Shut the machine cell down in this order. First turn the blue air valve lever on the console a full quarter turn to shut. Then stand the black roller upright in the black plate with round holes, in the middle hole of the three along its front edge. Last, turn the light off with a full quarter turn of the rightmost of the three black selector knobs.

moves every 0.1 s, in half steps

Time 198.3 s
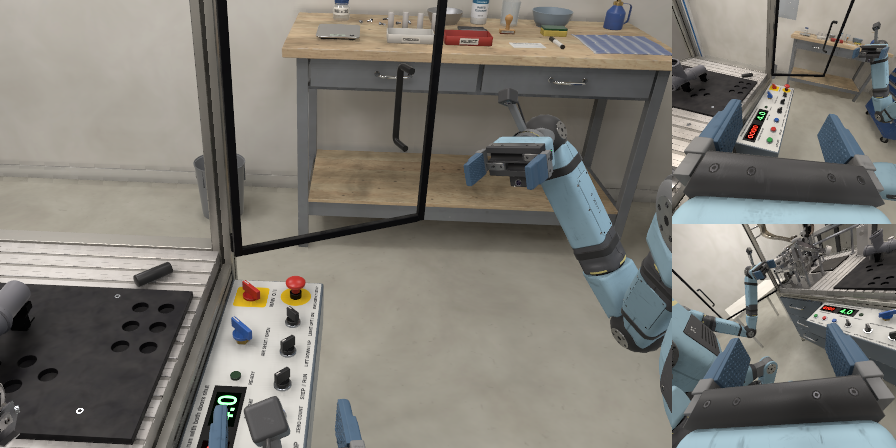C529 R563602471439507421425526561094e643679477 L488602346486507599599505513094e556678291

hold
R493504500501502498500
R481510499502506494494
R462520498503514490500
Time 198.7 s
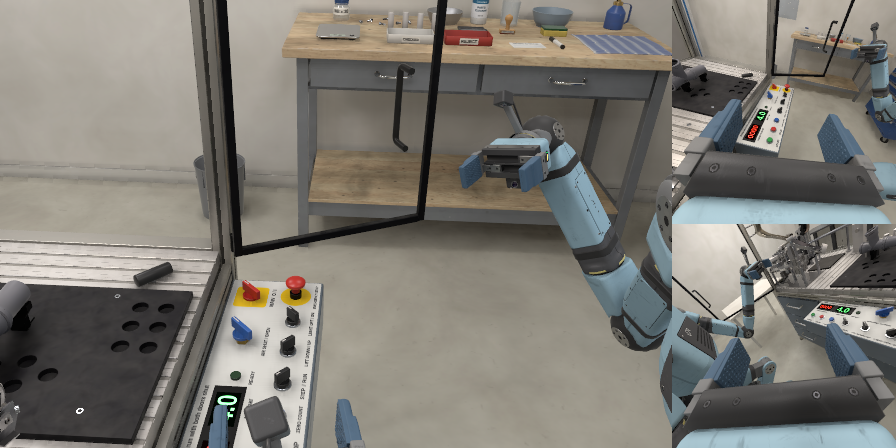C529 R560604471436510424428528564094e643679477 L488602346486507599599505513094e556678291

R442530495504520484490
R430536494505524479500
R425540495506528477495
R422542495506528477500
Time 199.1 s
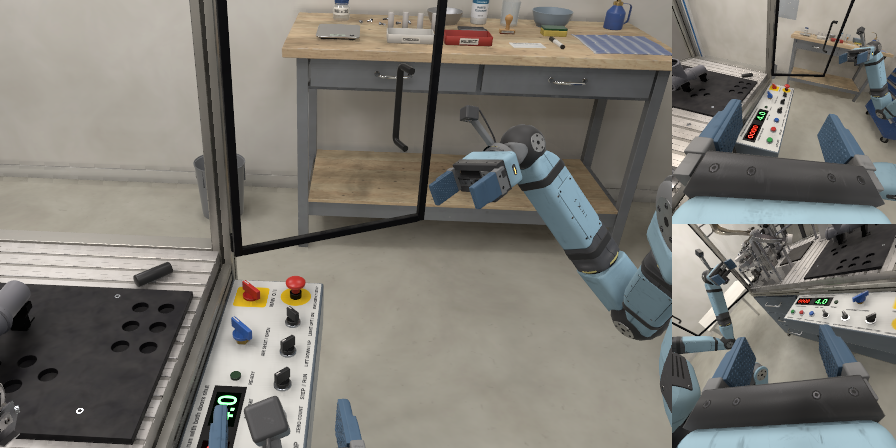C529 R545612470426523437446535577079e644676481 L488602346486507599599505513094e556678291

R424542497505528476496
R424544497505528476500
R425542495508528476495
R425542495508530476500
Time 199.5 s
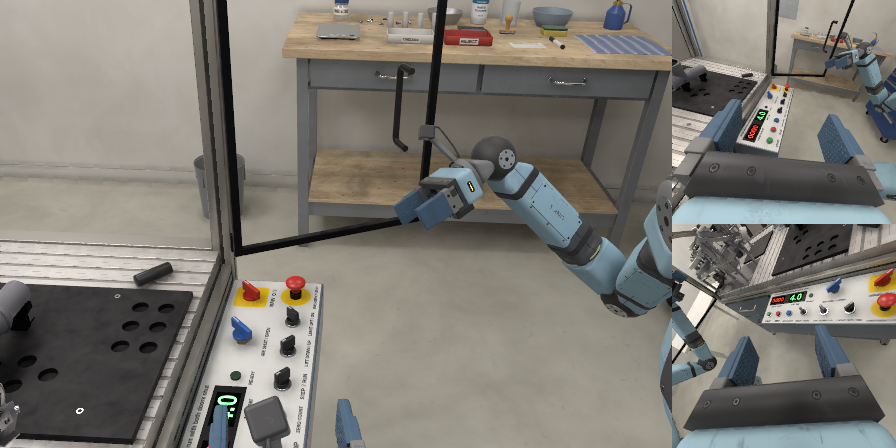C529 R528621469421540454470539587070e641669491 L488602346486507599599505513094e556678291

R424542497506530477495
R425542495506528477500
R425540495506528477496e430476536
R426540496506528477500e421478527
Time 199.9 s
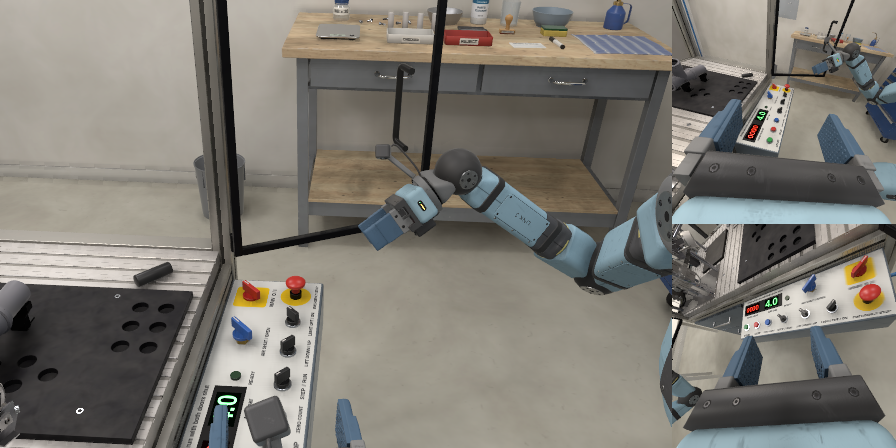C529 R511630467421555473496538592061e629663500 L488602346486507599599505513094e556678291

R426540496505528476495e416480521
R426540496506528475500e411482514
R426542496508528476496
R426540496506528477500
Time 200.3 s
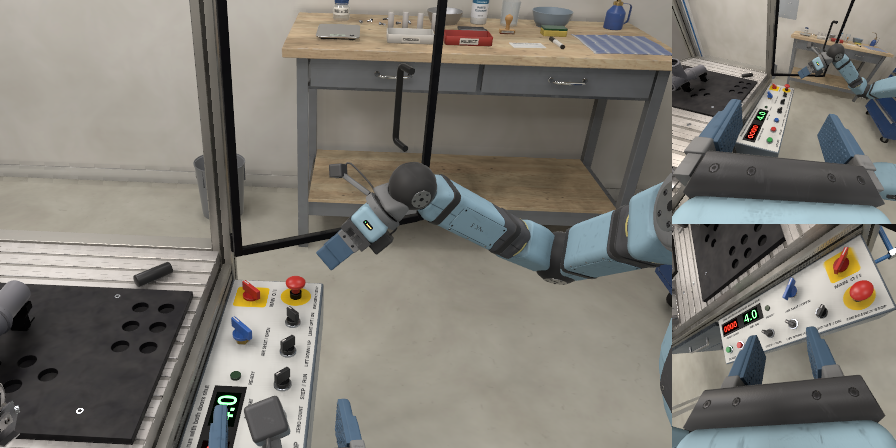C529 R495640467429570492521532592052e610660503 L488602346486507599599505513094e556678291

R427540495506528477495
R427540495506528477500
R427540495505528476496
R427540495505528476500
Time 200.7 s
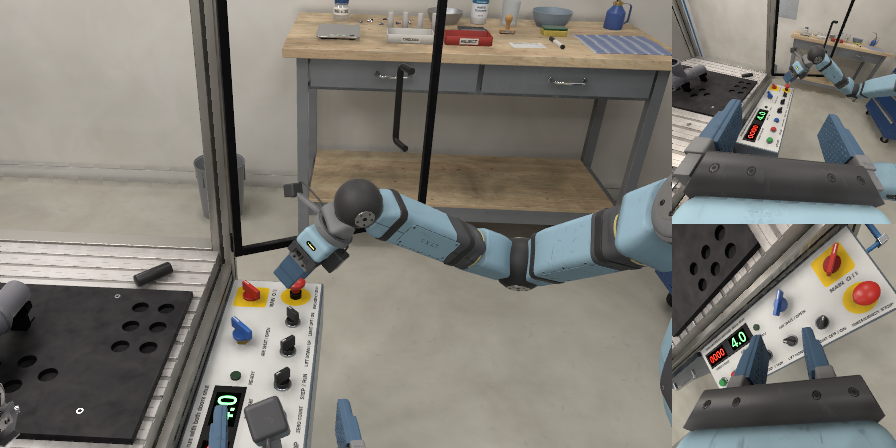C529 R481648466440580507542524587043e589660497 L488602346486507599599505513094e556678291

R429540493508528476495e409482469
R430542491508526476500e415458488
R431544492506526477496e418444498
R440556498505526479500e431444500
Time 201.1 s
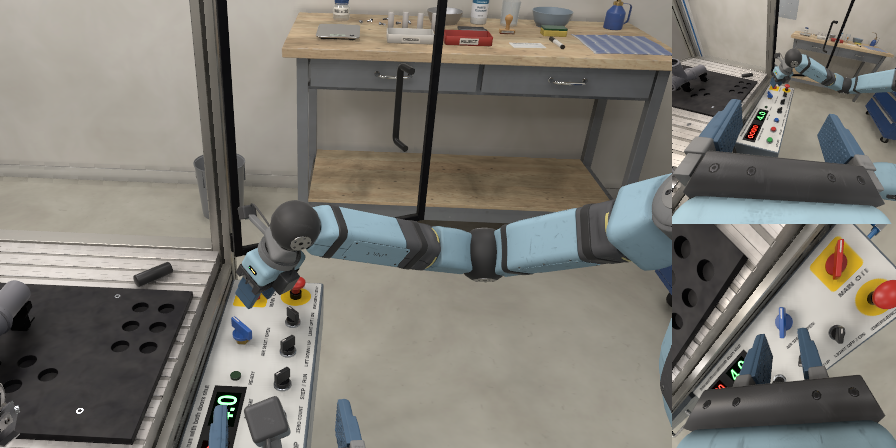C529 R464659464461589523565509576034e570652492 L488603346486507599599505513094e556678291

R452572505504524481500e446450500
R470572508503516485500e465470497
R485558507501510491500e486494492
R495540504
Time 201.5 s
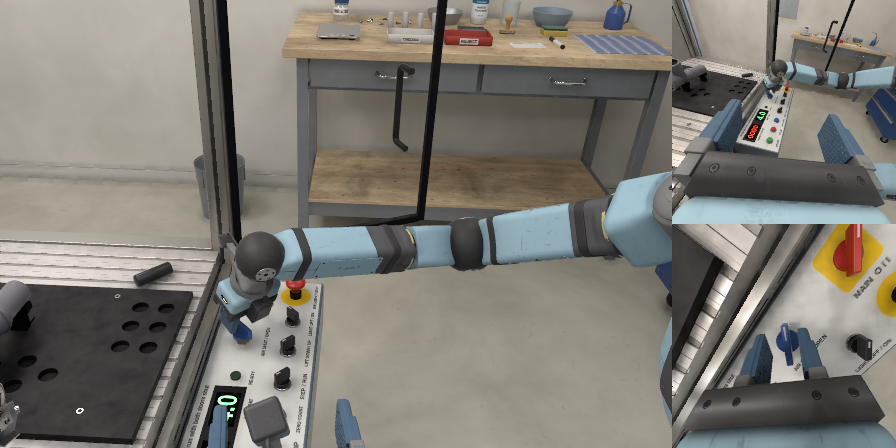C529 R458673466473592529573500568034e561646491 L488602346486507599599505513094e556678291

R498524503500502500500
R499512502
hold
hold
hold
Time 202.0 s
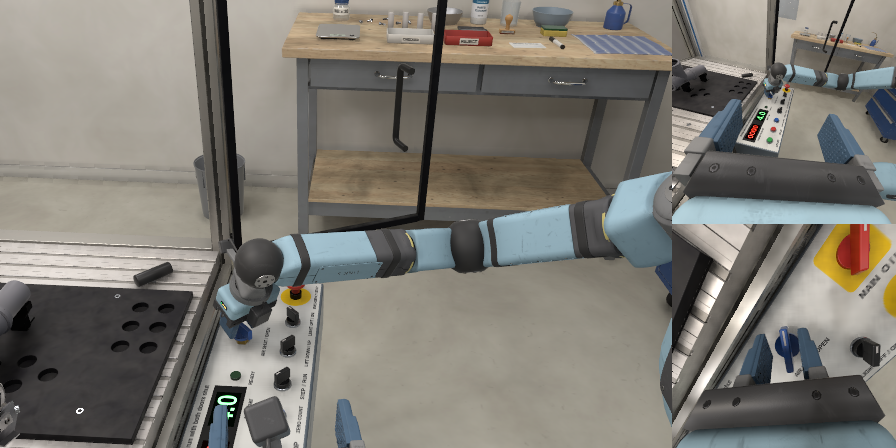C529 R458675466473592529574500568034e561647491 L488602346486507599599505513094e556678291

R502500501
R500500503500500500466
R500500503
hold
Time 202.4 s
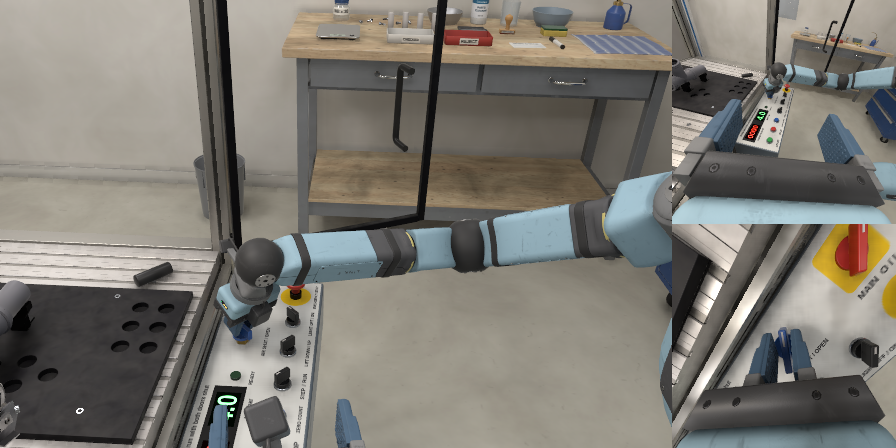C529 R458675466473592529574500568009e562647491 L488602346486507599599505513094e556678291

hold
hold
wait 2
R500500497500494500500
R500500497500486500500
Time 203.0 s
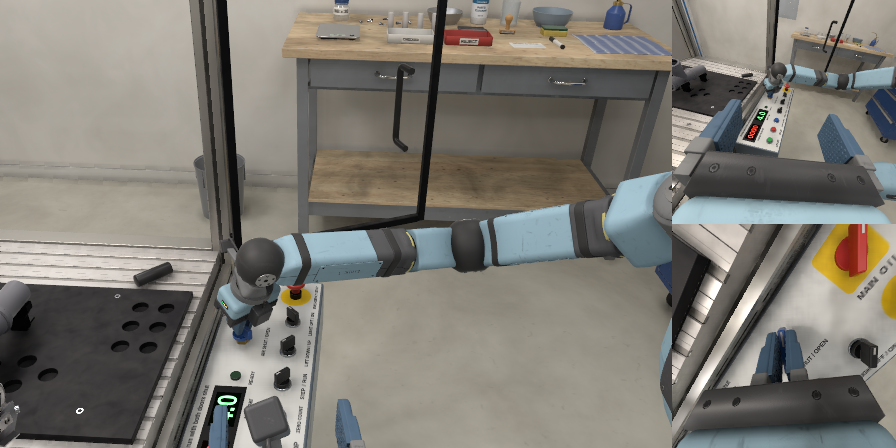C529 R458675466472592529572500569009e562647491 L488602346486507599599505513094e556678291

R500500497500476500500
R498500496500466500500
R498500496500462500500
R498500496500462500500
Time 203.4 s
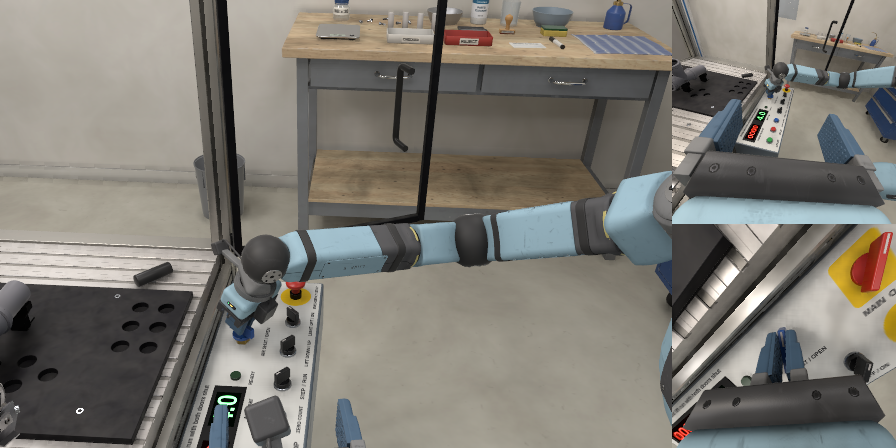C529 R457675466467592522555500584009e564645494 L488602346486507599599505513094e556678291

R498500496500462500500
R498500496500460500500
R498500496500460500500
R498500496500462500500
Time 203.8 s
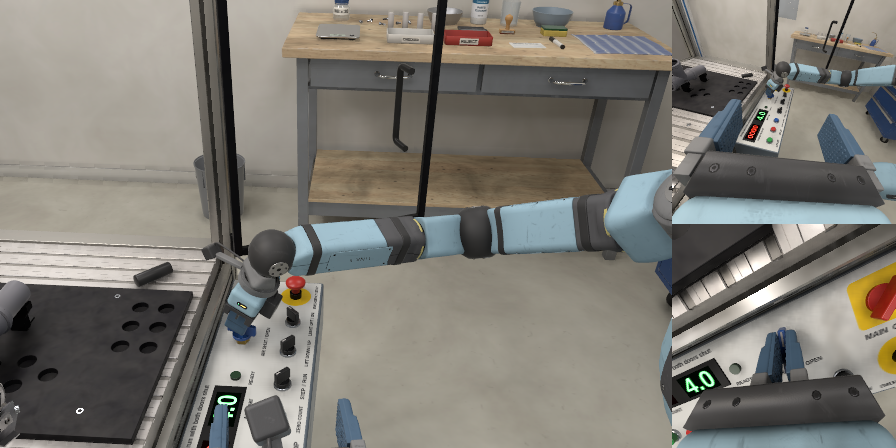C529 R457675465462592513531500595009e567643498 L488602346486507599599505513094e556678291

R499500494500462500500
R501500496500462500500
R501500496500462500500
R501500496500462500500
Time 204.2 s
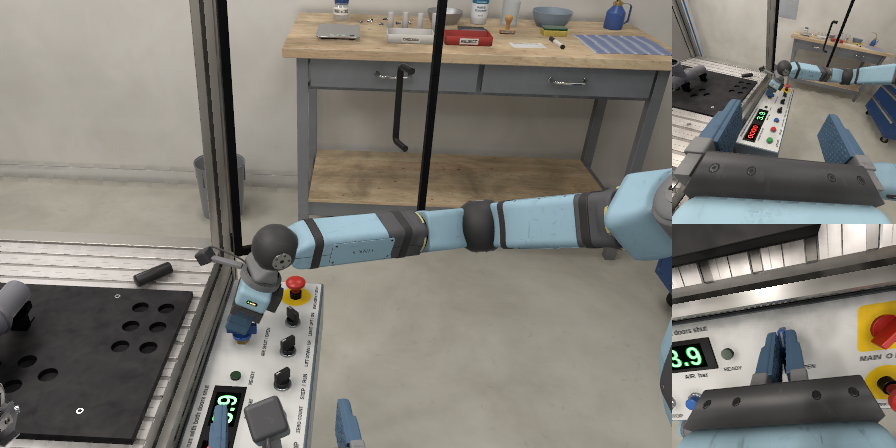C529 R457675465460592500499499600009e568641500 L488602346486507599599505513094e556678291

R501500496500462500500
R501500496500462500500
R501500496500462500500
R501500496500462500500
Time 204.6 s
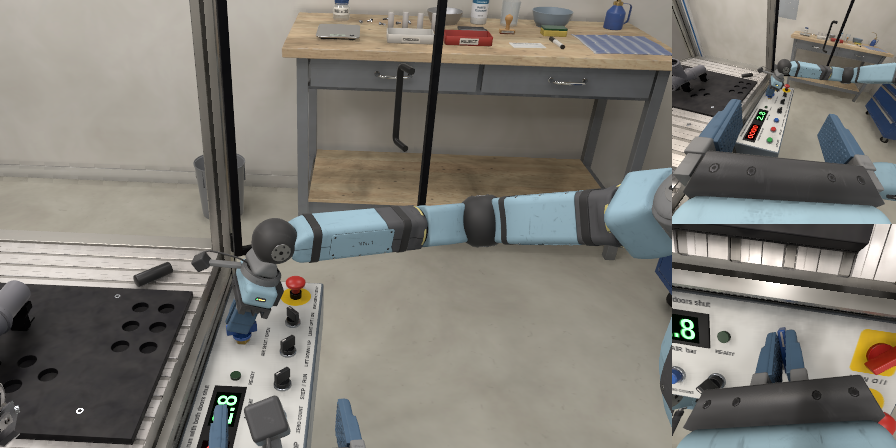C529 R457675464462592488470500595009e569639502 L488602346486507599599505513094e556678291

R501500496500462500500
R502500497500462500500
R502500497500464500500
R502500497500466500500
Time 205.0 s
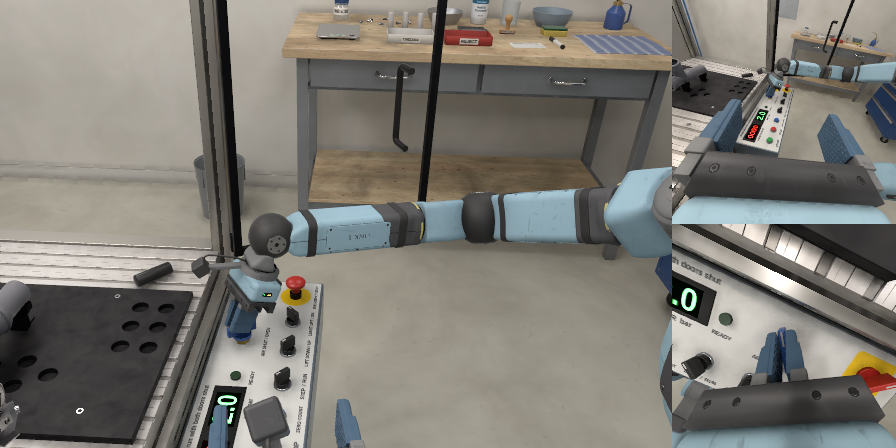C529 R457675463466592479447500585009e568638502 L488603346486507599599505513094e556678291

R501500498500472500500
R501500498500482500500
R501500498500492500500
hold
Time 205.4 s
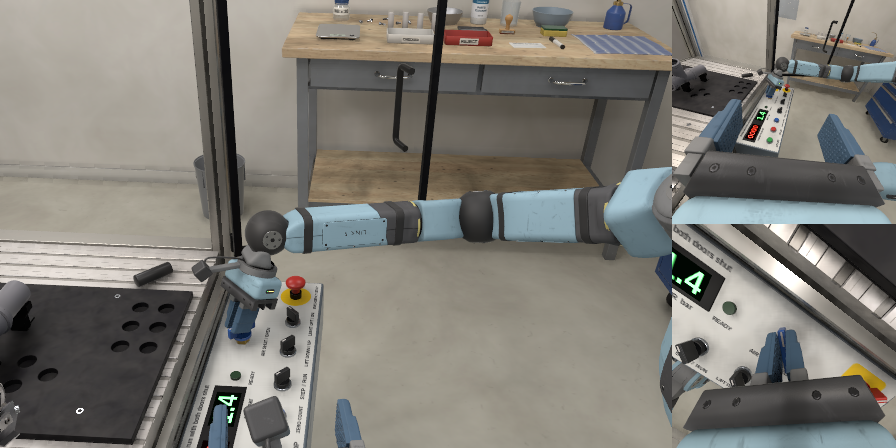C529 R458675463471592473432500574009e568637502 L488603346486507599599505513094e556678291

hold
R500500500500500500525
hold
hold
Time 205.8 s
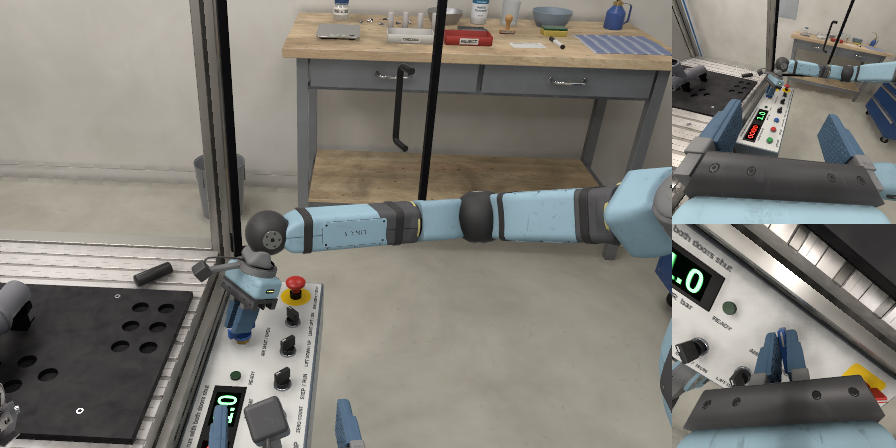C529 R458675463471592473432500574011e568637502 L488602346486507599599505513094e556678291

R500500500
hold
hold
R500484500
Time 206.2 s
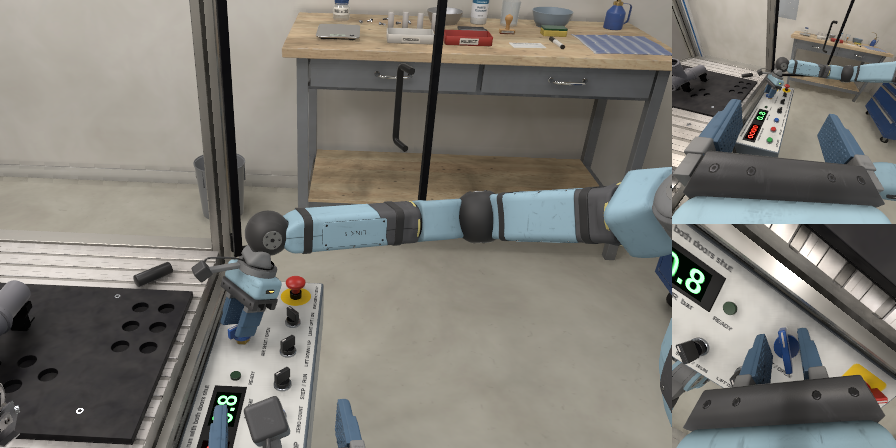C529 R458675463471592473432500574034e568637502 L488602346486507599599505513094e556678291

R499462502499502502504
R496432502498504503500
R489412505496508505509
R470412518496518509500
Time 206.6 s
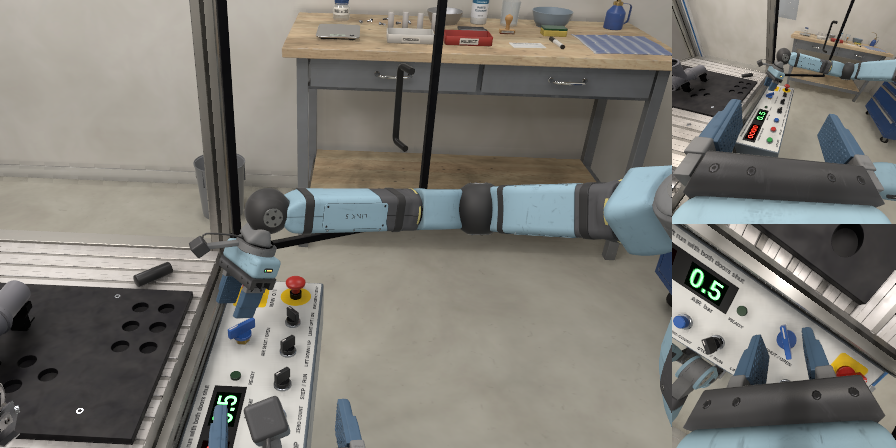C529 R457661463467591473435499576043e567633504 L488602346486507599599505513094e556678291

R449426530495526514504
R433456538493528517500
R424484544492530519504
R420498546492532519500e471512472
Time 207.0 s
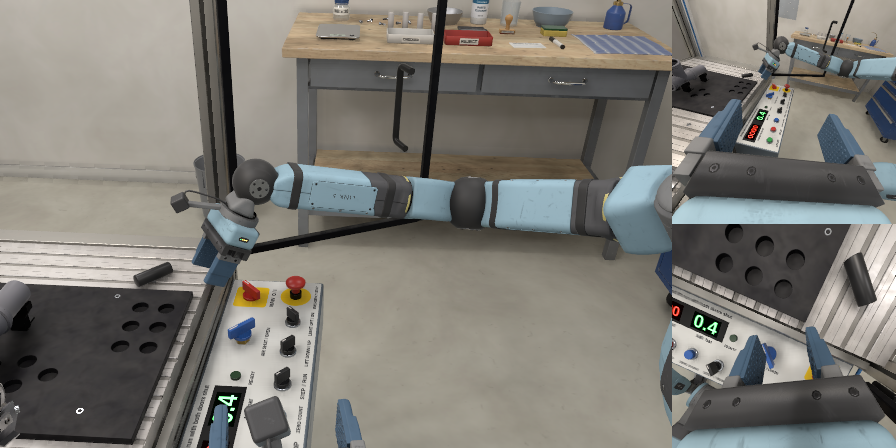C529 R443651471452585477452497588051e562631501 L488602346486507599599505513094e556678291

R422504547493532520504
R422508547493532520500
R422506547492532521503
R426504545493532520500
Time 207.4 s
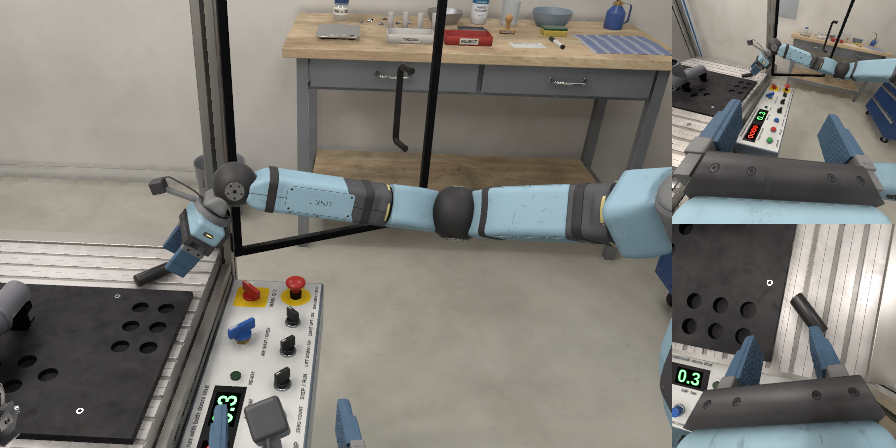C529 R426651482436575485475498597058e554632494 L488602346486507599599505513094e556678291

R432506542493528517500
R452504529496520512500
R474504516499512509500
R488500506499506504500
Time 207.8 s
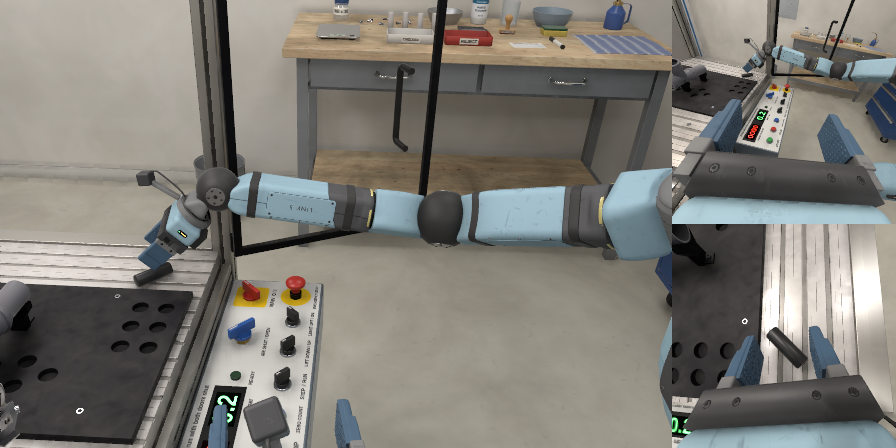C529 R415652488427568493490500600058e548632489 L488603346486507599599505513094e556678291

R496500502
hold
hold
R500510500
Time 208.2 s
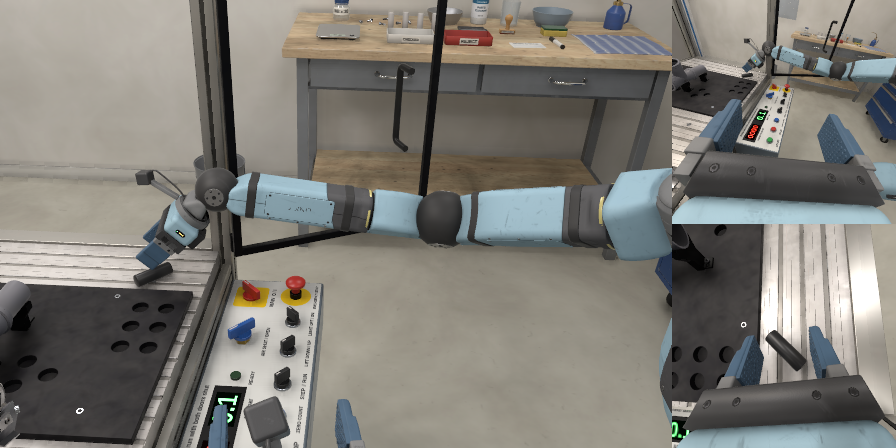C529 R414652489427568493491500600058e548631488 L488602346486507599599505513094e556678291

R500520500
R500530500
R502534501
R502532501
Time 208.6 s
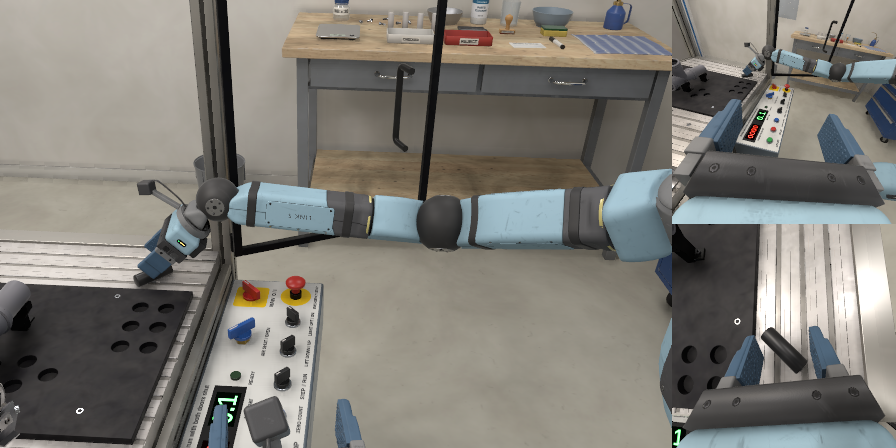C529 R415657489427568493491500600058e548633487 L488602346486507599599505513094e556678291

R500526500
R501518498
R501510498
hold
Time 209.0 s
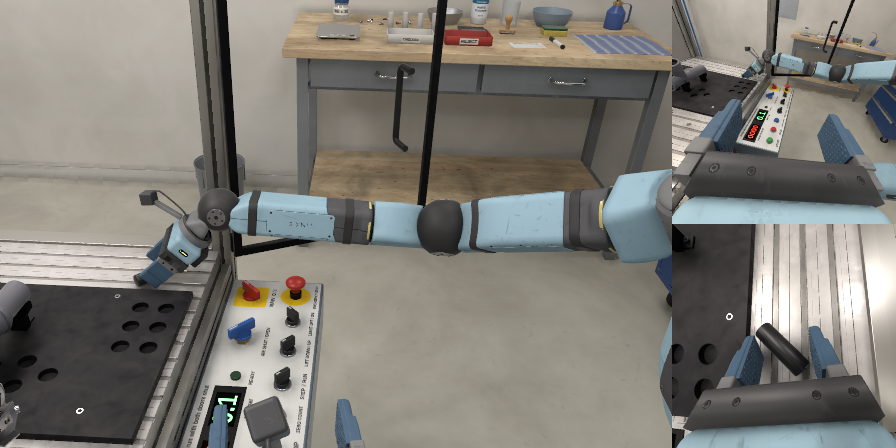C529 R415662489427568493491500600058e548635487 L488602346486507599599505513094e556678291

hold
R500500500500500500460
R500500500500500500460
R500500500500500500460
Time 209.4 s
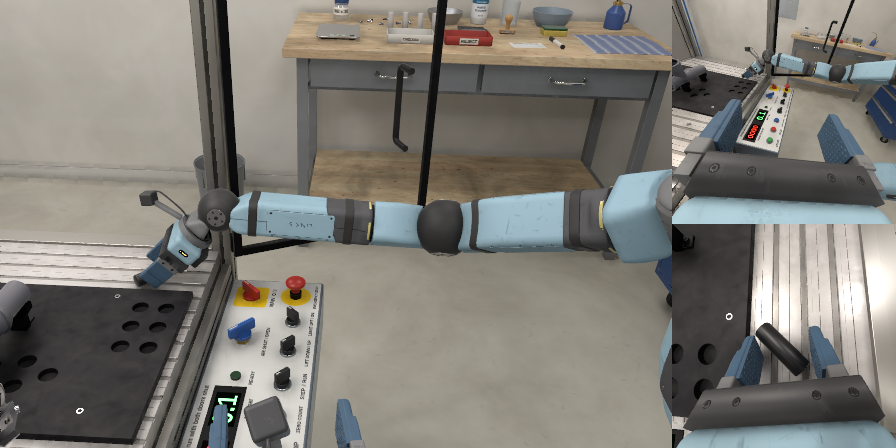C529 R415662489427568493491500600052e548635487 L488602346486507599599505513094e556678291

R500500500500500500460
R499500502500500500490
R499500502500500500490
R500500500500500500490
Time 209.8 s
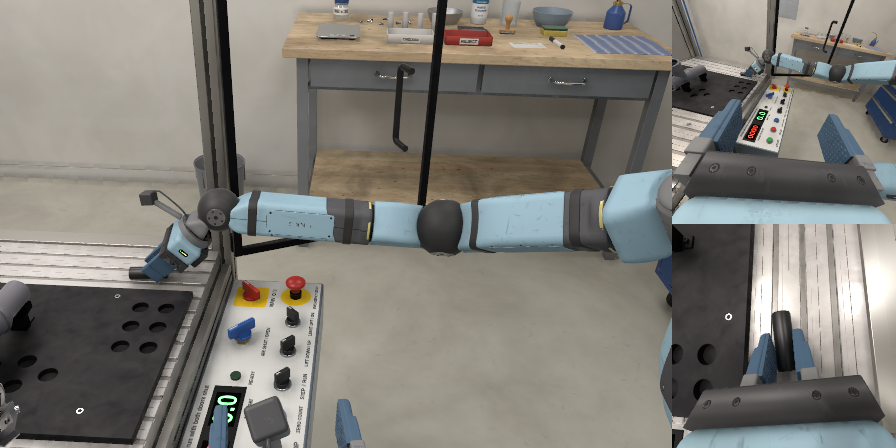C529 R415662489427568494491500600023e548635487 L488602346486507599599505513094e556678291

R500500500500500500490
R500500500
hold
hold
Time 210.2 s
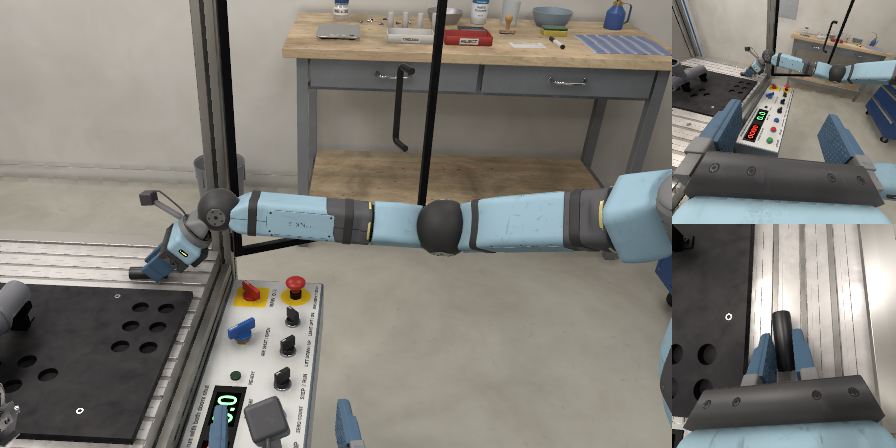C529 R415662489427568494491500600022e548635487 L488602346486507599599505513094e556678291

hold
hold
R500488500497504498500
R500474500492508494500
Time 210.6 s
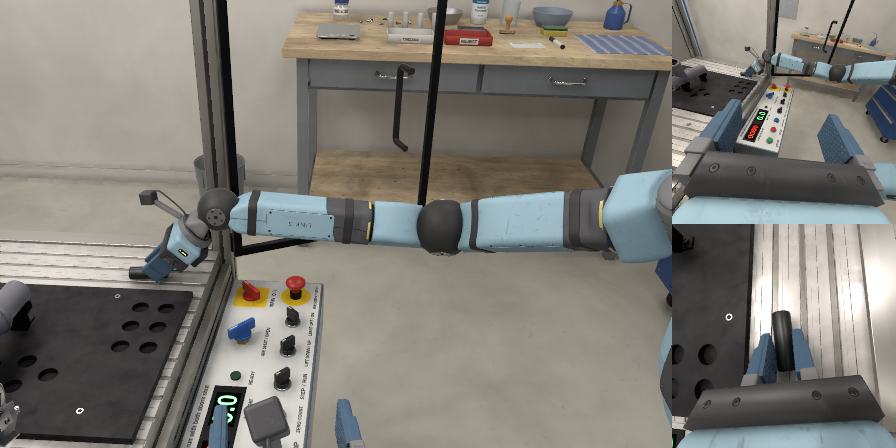C529 R415662489427568494492500600022e548634487 L488602346486507599599505513094e556678291

R503454500485516489500
R504444498481522486500
R505446494479524485500
R504460488476524485500
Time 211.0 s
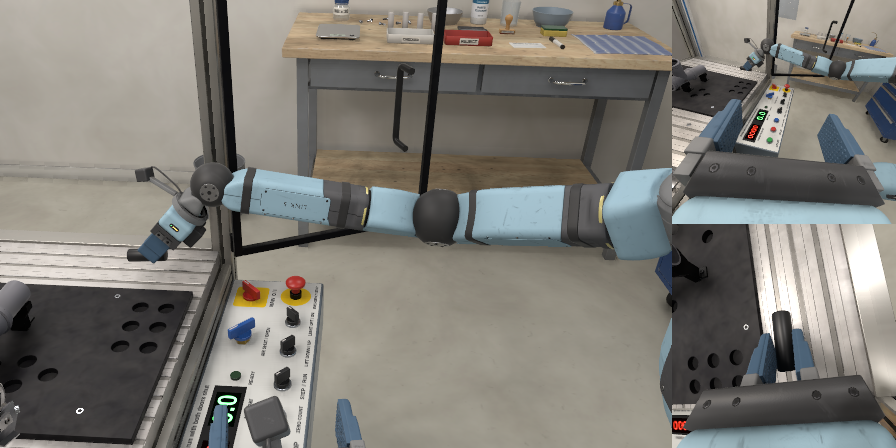C529 R415651488434574494508515599022e545629487 L488602346486507599599505513094e556678291

R504476484474524484500
R507492480476526482500
R509498477477526484500
R511498478477524484500
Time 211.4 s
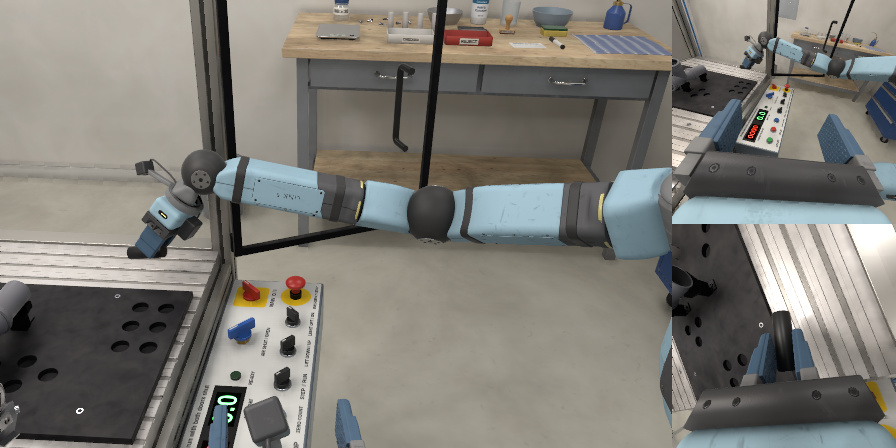C529 R417648484441580492527529592022e543627485 L488602346486507599599505513094e556678291

R510498480477524484500
R508500479477526484500
R508500476476526485500
R508498476474524484500
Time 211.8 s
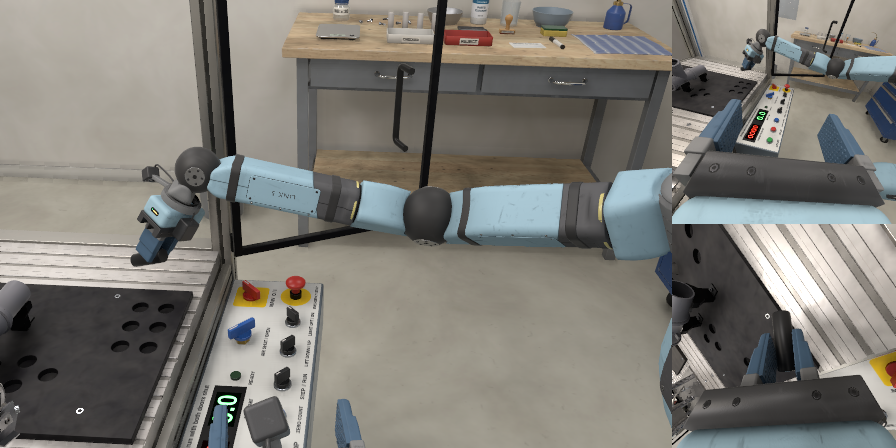C529 R419648479450586488550540577022e540627482 L488602346486507599599505513094e556678291

R509498477476524482500e487502481
R509500477477526484500
R508500476477526484500
R508498479477524484500
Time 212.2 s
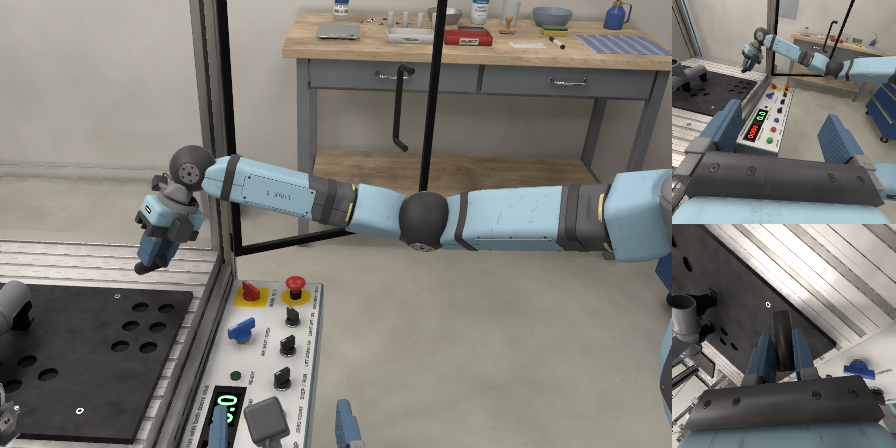C529 R421648475457588482567545560022e538627479 L488603346486507599599505513094e556678291

R508496476476524485500
R508498476474524484500
R509498477476524482500
R509498477477526484500
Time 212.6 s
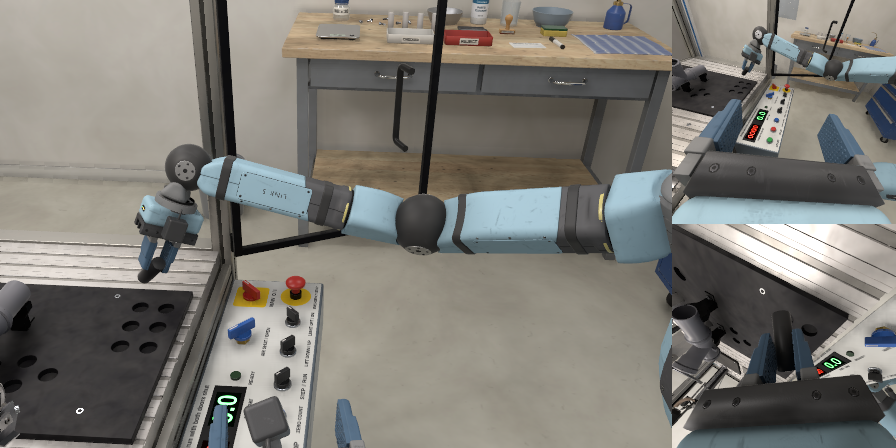C529 R423647469464589471583544534022e537627476 L488602346486507599599505513094e556678291

R508498476477526484500
R508498476474524484500
R508498476476524485500
R506498477477524484500
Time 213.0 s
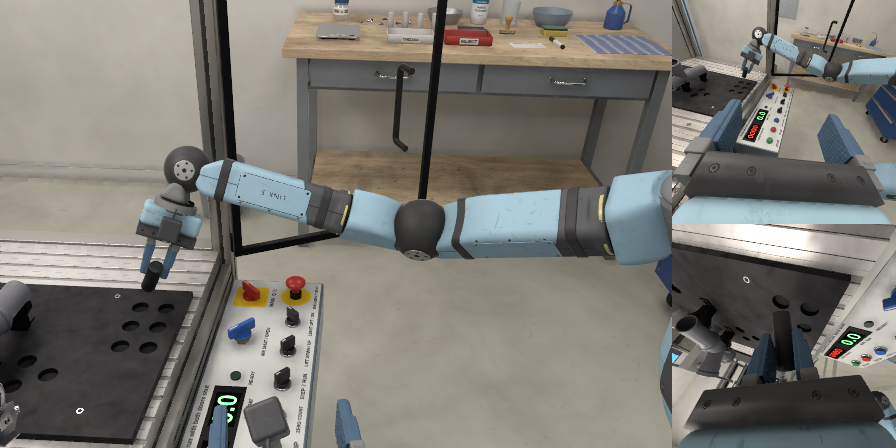C529 R424646463468587462592538509022e536629474 L488602346486507599599505513094e556678291

R508496476476524482500
R508496476476526482500
R508498476477526484500
R506498477476524485500
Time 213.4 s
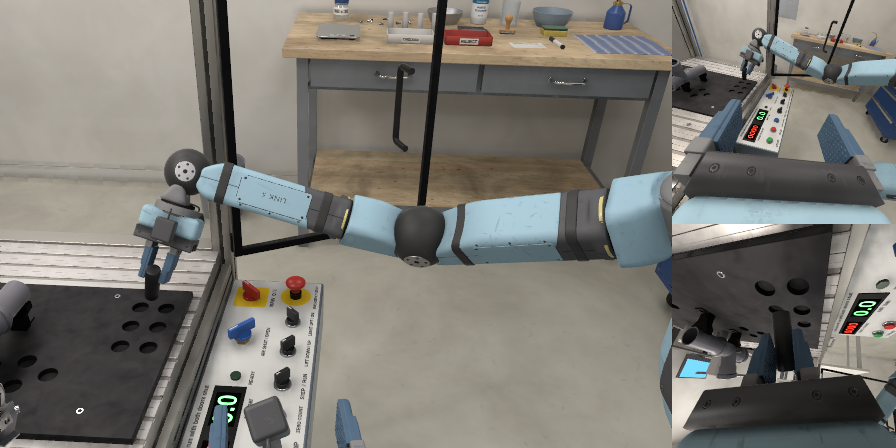C529 R426646459471584453596527488022e536631472 L488602346486507599599505513094e556678291

R506496477476524485500
R506498477476526482500
R505500476476526482500e504522484
R505504476476524485500
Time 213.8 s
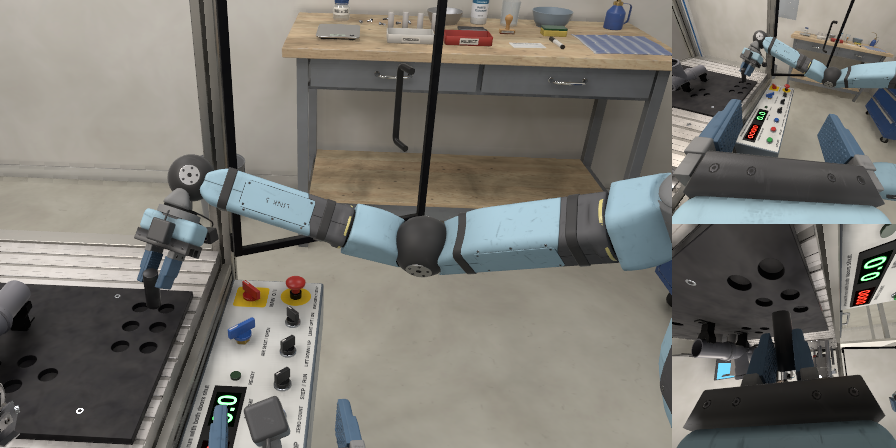C529 R427645454471578444593511466022e537635470 L488602346486507599599505513094e556678291

R506520482483518490500
R503534490489512492500
R502530494494506495500
R501516498
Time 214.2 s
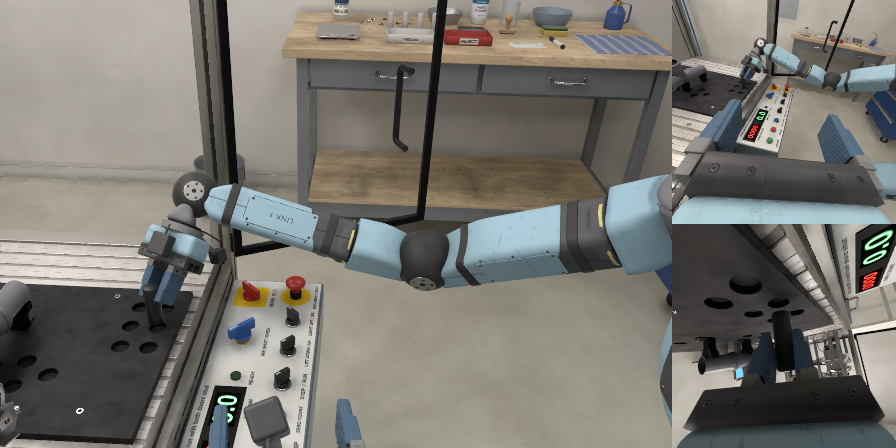C529 R428650450470573439589498454022e539640468 L488602346486507599599505513094e556678291

R500506500
R500502500
hold
hold
hold
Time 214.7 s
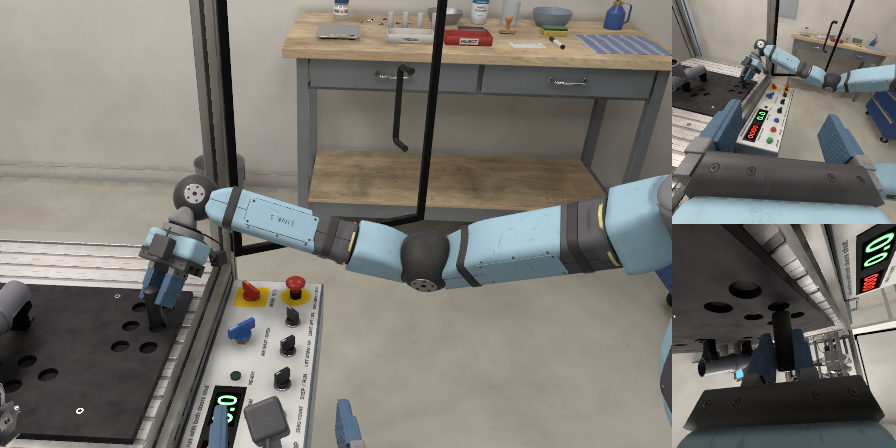C529 R428652450469573439589499454022e539641468 L488602346486507599599505513094e556678291

R500504503502500501500
R500510503
R499510502
R500510500
